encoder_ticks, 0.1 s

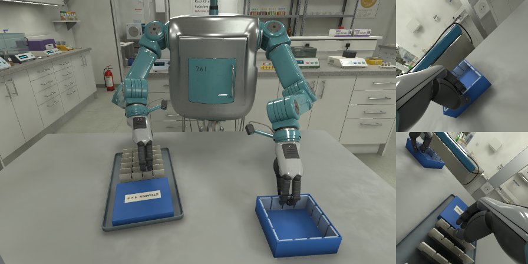R joints 41 22 -30 95 27 -73 14, 582 -158 66, 8 3 -100, 94 32 9, 11, tips 15 34 124, 21 60 125, 4 60 125. L joints 53 19 -40 71 15 -66 38, 662 207 40, 9 1 -100, -99 -12 -9, 2, tips 15 -37 124, 20 -54 125, 4 -54 126. Torso joints 337. Base. Camera 1146 47 438, -90 -9 -42, -10 99 0
2515,2297,1705,3128,2358,1214,2203,11,15,34,124,21,60,125,4,60,125,2650,2263,1598,2853,2223,1294,2478,2,15,-37,124,20,-54,125,4,-54,126,337,0,0,2048

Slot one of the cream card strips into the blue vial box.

2515,2297,1705,3129,2357,1214,2203,11,15,34,124,21,60,126,4,60,126,2600,2282,1576,2985,2195,1220,2542,0,17,-52,119,20,-44,121,4,-48,123,337,0,0,2048
